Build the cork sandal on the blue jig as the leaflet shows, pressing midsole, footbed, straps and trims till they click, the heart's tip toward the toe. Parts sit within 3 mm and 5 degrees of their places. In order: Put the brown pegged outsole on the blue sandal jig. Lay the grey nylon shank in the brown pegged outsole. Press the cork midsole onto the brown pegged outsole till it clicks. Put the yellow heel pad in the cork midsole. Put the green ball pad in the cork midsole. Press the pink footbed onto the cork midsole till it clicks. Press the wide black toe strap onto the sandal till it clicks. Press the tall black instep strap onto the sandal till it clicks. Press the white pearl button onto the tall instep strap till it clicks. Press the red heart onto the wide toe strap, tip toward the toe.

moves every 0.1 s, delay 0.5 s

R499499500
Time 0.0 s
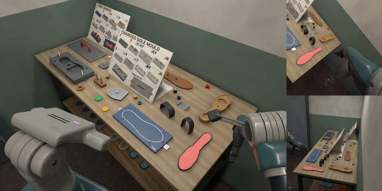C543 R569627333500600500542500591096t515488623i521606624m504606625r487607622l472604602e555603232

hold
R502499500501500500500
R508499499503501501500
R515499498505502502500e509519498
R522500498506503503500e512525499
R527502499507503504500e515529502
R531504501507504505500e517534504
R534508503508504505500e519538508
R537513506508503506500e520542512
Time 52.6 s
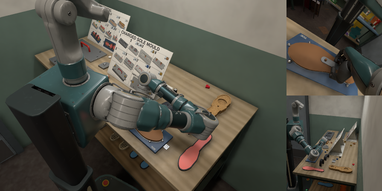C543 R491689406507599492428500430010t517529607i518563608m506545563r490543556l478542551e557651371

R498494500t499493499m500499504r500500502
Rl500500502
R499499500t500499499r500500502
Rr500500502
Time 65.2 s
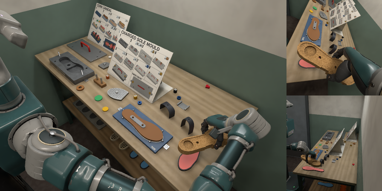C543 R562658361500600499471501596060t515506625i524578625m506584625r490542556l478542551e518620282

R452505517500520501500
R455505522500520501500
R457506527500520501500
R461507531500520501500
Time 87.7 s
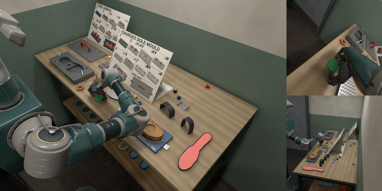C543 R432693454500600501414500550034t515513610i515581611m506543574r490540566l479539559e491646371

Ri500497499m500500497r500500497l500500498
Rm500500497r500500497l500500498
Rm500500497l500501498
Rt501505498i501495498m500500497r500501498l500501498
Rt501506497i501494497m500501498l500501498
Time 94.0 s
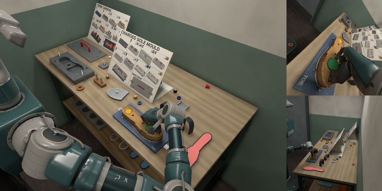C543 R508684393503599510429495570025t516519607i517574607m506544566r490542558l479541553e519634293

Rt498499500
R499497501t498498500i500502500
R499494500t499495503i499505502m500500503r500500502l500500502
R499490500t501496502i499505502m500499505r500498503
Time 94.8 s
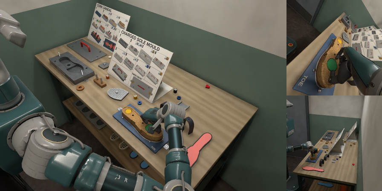C543 R507683393503599510429495570026t515518607i517575607m506544565r490542558l478541552e519634293

R498493500m500500501r500500502l500500502
hold
Rl500500502
hold
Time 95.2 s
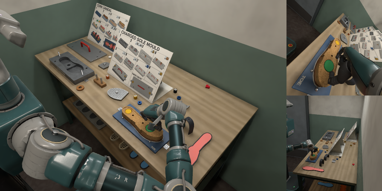C543 R508678394503599510429495570033t516514609i516580609m506544572r490540564l479539556e519633293

R499499500
hold
Ri499500501
R502494498
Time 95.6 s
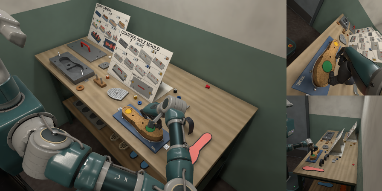C543 R507675393503599510429495570033t516514609i516580609m506544574r490540566l479539559e520632293

R508486495t499499501i499501501
R520482489499500500500t499498502i500501502
R532485482498500501500i500501501
R542492477497500501500t500498503i500502503
R546497475497500501500t500499502i500501502
R546499474497500501500t500499502i500502503
R546499474497500500500i500501501
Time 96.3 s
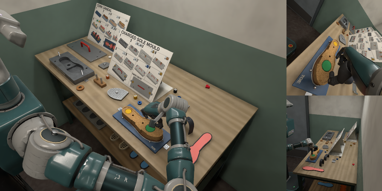C543 R509673393503599510429495570033t516514609i515580611m506544574r490540566l479539560e520631292

R545500474497499500500t500498504i500502503
R545504475496499500500t500499502i500500501
R540515478t500498503i500502503
R534527481497500500500
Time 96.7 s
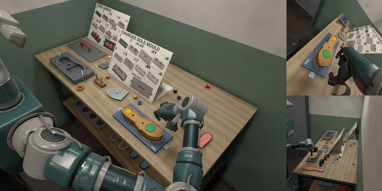C543 R525669384502600507429496570037t515511612i515582614m506544574r490540566l479539560e520628289

R522536486t500498502
R510537493t500499501e500509508
R502529498
R499516500
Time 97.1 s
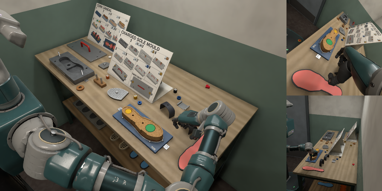C543 R545670374500600503428498570039t515510615i515584616m506544574r490540566l479539560e520627291

R498506500
R498502500
hold
R499500500
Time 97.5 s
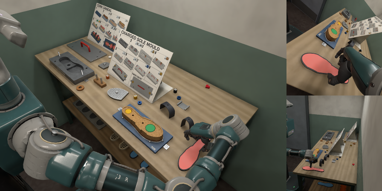C543 R555683368500600501428499570042t515508618i515586618m506544574r490540566l479539560e520631294

hold
hold
hold
R499500500
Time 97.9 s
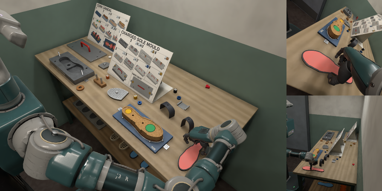C543 R555687368500600501428500570042t515508618i515586618m506544574r490540566l479539560e520632295

R500503501499500500500
R500505502
R499505502
R498505501500499500500
R498505500
R499505500
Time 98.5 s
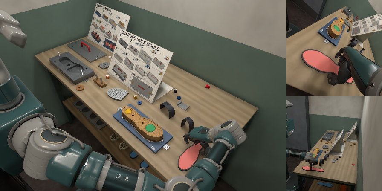C543 R556688369500600501428500570042t515508618i515586618m506544574r490540566l479539560e520632295

R499505500
R498505500
R498505500
R499499500
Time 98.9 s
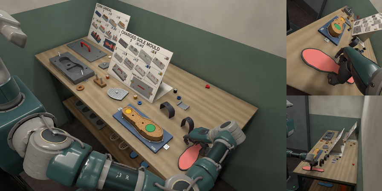C543 R556690369500600500428500569042t515508618i515586618m506544574r490540566l479539560e520633297

hold
hold
hold
hold
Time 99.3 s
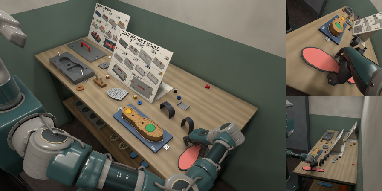C543 R556692369500600500428500569042t515508618i515586618m506544574r490540566l479539560e520634297

hold
R498503500t500504495i500496494
R498506500t500505499i500496500
R498505500t501509499i501492499m500500498r500500498l500501498
Rt500509499i501492499m500500497r500500497l501500497
Rt501512497i502489497m500500497l501501497
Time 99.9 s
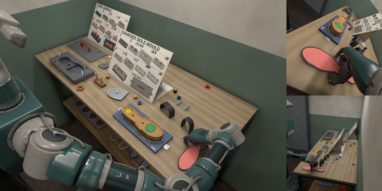C543 R556692369500600500428500569042t515508618i515586618m506544574r490540566l479539560e520634297

R498503500t501511497i501491497m500500497r500500497l501501497
Rm500500497r500500497
R498501499m500500497r500500497l500500498
Rm500500497r500500497l500500498
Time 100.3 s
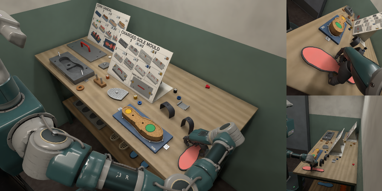C543 R556693369500600500428500569036t515511615i515581616m506544574r490540566l478539559e520634298

Rt501509498i501492498m500500497l500500498
Ri501492497m500500497r500501497l500501498
hold
Rt501509498m500501498l500501498
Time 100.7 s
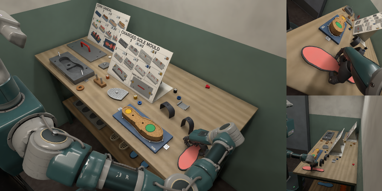C543 R556693369500600500428500569031t515515613i516577614m506544569r490540561l479540555e520634298

Rm500501498r499501499
R498498500
R498487500
R499474500t500509498r500501499
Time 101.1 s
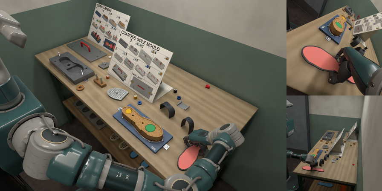C543 R556693369500600500428500569031t515515613i516577614m506544566r490541559l479540553e520634298

R499457500
R498447501
R496441502500499500500
R493443503500496501500e505480503
R486453508500490501500
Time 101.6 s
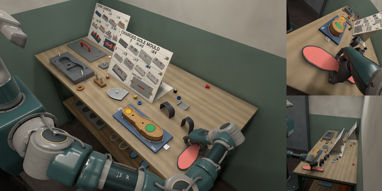C543 R556691369500600500428500569031t516515612i515578613m506545563r490542557l478541551e520634297

R478466513500485500500
R473482516500481500500
R472493515500480500500
R471499515500479500500
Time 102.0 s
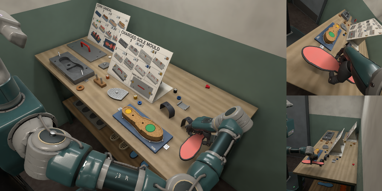C543 R555670369500600500427500568031t515516612i515578613m506545563r490543556l478541551e521628295

R471500515500480500500
R472499515499480500500
R472499515499480500500e502499520
R472499515500480500500e503493519
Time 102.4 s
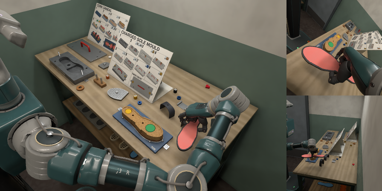C543 R547658374500600500414500551031t515516612i515578613m506545563r490543556l478541551e523623299

R471500515500480500500e502493518
R471499515500480500500e502491519
R472499515500480500500e502487519
R472499515500480500500e502484521
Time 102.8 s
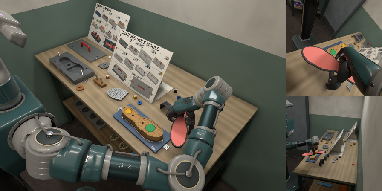C543 R536658380501600500403501524031t515516612i515578613m506545563r490543556l478541551e524625307

R472499515500480500500e501484522
R472499515500480500500e500486525
R472499515501479500500e499485526
R472499515501479501500e498483526
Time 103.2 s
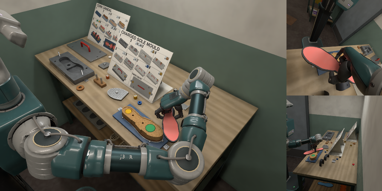C543 R525658386501600500400501496031t515516612i515578613m506545563r490543556l478541551e525622314

R472499515500480500500e496486527
R471501515500480500500e495487528
R472505515500481500500e494490528
R475521513500483500500e493504526
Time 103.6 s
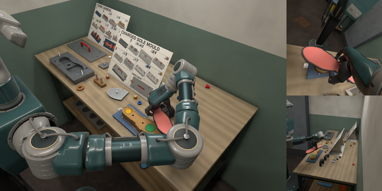C543 R514658392501600500405501468031t515516612i515578613m506545563r490543556l478541551e525615323

R480536511500486500500e493514523
R487545506500491500500
R494541502501496500500
R498527499501499500500
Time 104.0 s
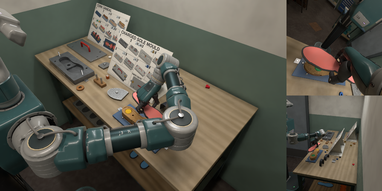C543 R502658398501600501419501442031t515516612i515578613m506545563r490543556l478541551e523609334

R499514499
R498505500
R498502501
hold
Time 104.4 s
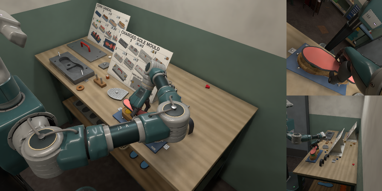C543 R496671401501600501429501429031t515516612i515578613m506545563r490543556l478541551e521613342

hold
hold
R499500500499499499500
R499502501498499499500
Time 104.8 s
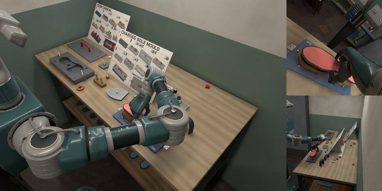C543 R496679401501600501430501429031t515516612i515578613m506545563r490543556l478541551e520617343

R499504502497498499500
R500506502497498499500
R499506501
R499506500
R499506499
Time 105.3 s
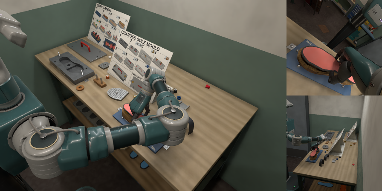C543 R496679401501600501430501428031t515516612i515578613m506545563r490543556l478541551e520617343

R499506499
R498499500
Ri501491497
hold
